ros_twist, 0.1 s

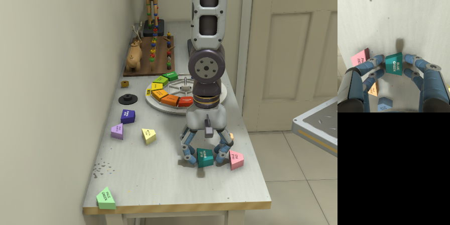R 498 275 23, 0 0 -100, 56 83 0, 47, tips 19 -32 146, 18 32 146, -18 32 146, -18 -31 146. Base. Camera 14 685 550, 71 -45 -54, -56 -83 -5

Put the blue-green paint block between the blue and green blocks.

twist: {linear: {x: -0.004, y: -0.004, z: -0.008}, angular: {x: 0.00, y: 0.00, z: 0.00}}
gripper: {position: 0.047}
thumb: {thumb_x: 0.000, thumb_y: 0.000, thumb_z: 0.000}
index: {index_x: 0.000, index_y: 0.000, index_z: 0.000}
middle: {middle_x: 0.000, middle_y: 0.000, middle_z: 0.000}
ring: {ring_x: 0.000, ring_y: 0.000, ring_z: 0.000}
cmd_vel: {linear: {x: 0.000, y: 0.000}, angular: {z: 0.00}}
